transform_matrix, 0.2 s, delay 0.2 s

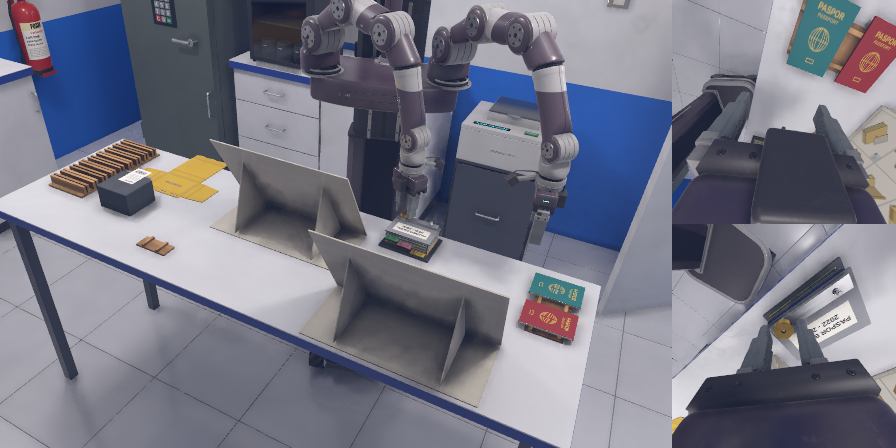R 328 114 83, 0 0 -100, 72 69 0, 36. L 454 442 154, -1 0 -100, 99 -16 -1, 93. Base. Camera 1659 116 915, -82 -12 -56, -17 98 3
right matrix: -0.690 0.724 0.004 0.328 0.724 0.690 -0.005 0.114 -0.006 0.000 -1.000 0.083; gripper: 0.036
left matrix: 0.163 0.987 -0.007 0.454 0.987 -0.163 0.000 0.442 -0.001 -0.007 -1.000 0.154; gripper: 0.093
base: 0.000 0.000 0.000

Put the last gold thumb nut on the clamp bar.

right matrix: -0.620 0.785 0.004 0.323 0.785 0.620 -0.004 0.081 -0.006 0.000 -1.000 0.144
left matrix: -0.126 0.992 0.001 0.500 0.992 0.126 -0.003 0.357 -0.003 0.001 -1.000 0.132; gripper: 0.042
